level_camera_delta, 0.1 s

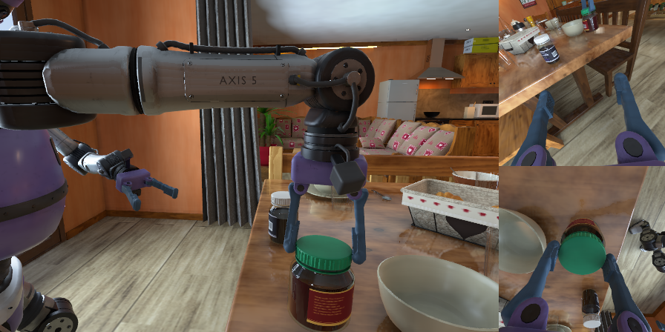R 99 180 345, 0 100 1, -95 0 31, 72. L -243 232 696, 77 31 -56, -59 0 -81, 100. Camera 317, 0 21 98, 100 0 0

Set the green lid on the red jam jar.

R503523498499503500490 L499499500500500500500
